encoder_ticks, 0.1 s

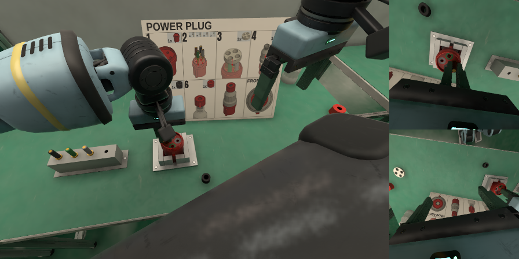R joints 25 126 24 135 130 -78 49, 312 -299 240, 0 0 -100, 0 100 0, 110. L joints 121 1 -93 91 94 -87 70, 424 -79 90, 0 0 -100, 34 94 0, 10. Torso joints 406. Camera 177 -35 452, 52 -28 -81, -48 -88 0
2334,3480,2317,3588,3523,1159,2610,110,3423,2059,992,3088,3119,1058,2847,10,406

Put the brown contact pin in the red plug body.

2335,3480,2318,3587,3524,1158,2610,110,3422,2060,991,3090,3118,1057,2848,0,406
